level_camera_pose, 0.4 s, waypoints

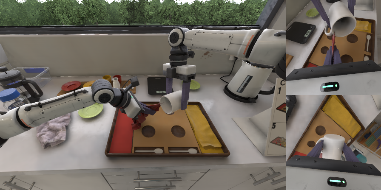R 147 339 363, 7 96 -27, 49 -27 -83, 76. L 42 391 359, 64 70 32, 44 0 -90, 4. Base. Head -3 39. Camera 464, 0 63 78, 100 0 0
R537585341507596473549473417076 L510598340564570532544500410004 B500500500 E500500

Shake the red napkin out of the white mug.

R542583343510596475544473414037 L506602336561573531546500411002
